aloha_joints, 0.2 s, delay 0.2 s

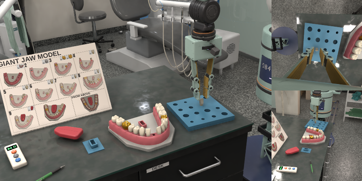R joints -4 41 139 0 1 -80, 537 31 79, 0 0 -100, 99 -12 0, 29. Torso joints 155. Base. Camera 1235 996 689, -35 -83 -45, -91 42 -6
[-0.061, 0.707, 2.420, 0.003, 0.016, -1.393, 0.16, 0.155, 0.000, 0.000, 0.000]

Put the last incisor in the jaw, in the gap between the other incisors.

[-0.062, 0.721, 2.421, 0.004, 0.000, -1.388, 0.16, 0.155, 0.000, 0.000, 0.000]
